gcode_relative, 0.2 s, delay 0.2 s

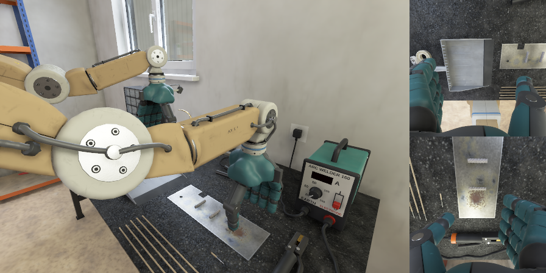R 671 -349 102, 1 0 -100, 100 0 1, 98, tips 0 -63 181, 43 60 184, 14 60 184, -14 60 184, -43 60 184. L 673 69 238, 0 0 -100, 0 -100 0, 156, tips 0 97 180, 43 -93 183, 14 -93 183, -14 -93 183, -43 -93 183. Camera 275 -569 474, 67 66 -34, 70 -71 1

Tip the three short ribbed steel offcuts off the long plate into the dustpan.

T1 G91 G1 X0.4 Y-0.6 Z-6.7 A0.0 B0.0 C0.0 S99.1
T2 G91 G1 X0.5 Y-0.1 Z-6.4
